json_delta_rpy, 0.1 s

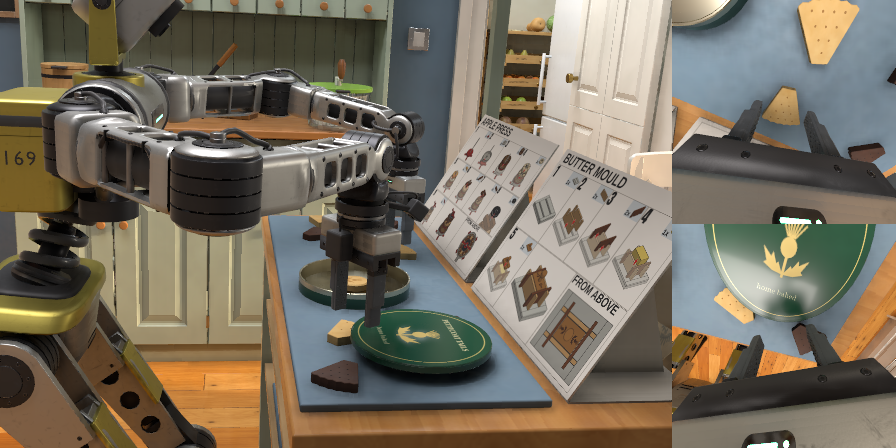R 401 -229 91, 0 0 -100, 55 -84 0, 60. L 539 252 61, 0 0 -100, -33 94 0, 60. Base. Camera 274 -1185 471, 10 96 -26, 100 -9 5

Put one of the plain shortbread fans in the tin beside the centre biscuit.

{"left": {"position": {"x": -0.4, "y": 0.4, "z": -3.6}}}
